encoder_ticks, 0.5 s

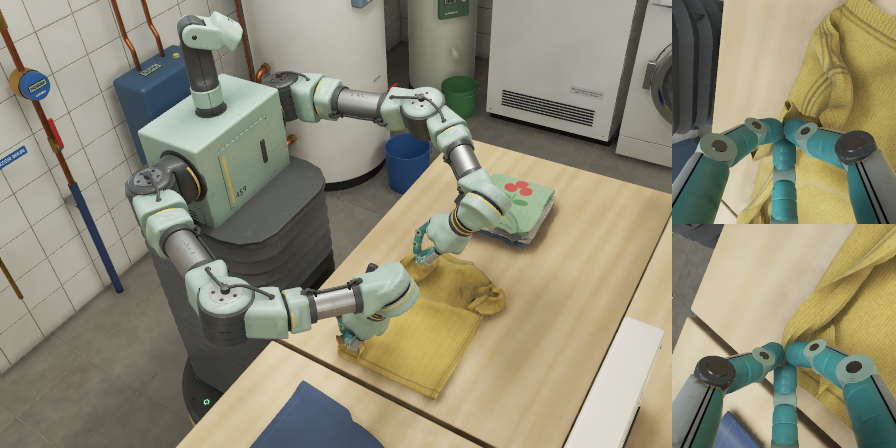R joints 90 30 -96 81 160 -123 95, 453 -158 851, -51 7 -86, 86 2 -51, 3, tips 0 -8 148, 9 5 147, -8 6 147. L joints 96 10 -108 56 -100 134 40, 489 83 883, -59 0 -81, 57 71 -41, 3, tips 0 9 147, 7 -5 148, -9 -5 147. Torso joints 264. Base. Camera 1004 -841 1900, -47 59 -65, 82 56 -9
3073,2388,952,2974,3872,645,3132,3,0,-8,148,9,5,147,-8,6,147,3144,2163,819,2687,910,3568,2508,3,0,9,147,7,-5,148,-9,-5,147,264,0,0,2048

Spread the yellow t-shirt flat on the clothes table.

3075,2391,949,2983,3875,647,3137,0,0,5,141,-5,-3,139,5,-3,139,3148,2171,824,2708,912,3568,2522,0,0,-3,141,-9,5,138,5,3,139,264,0,0,2048
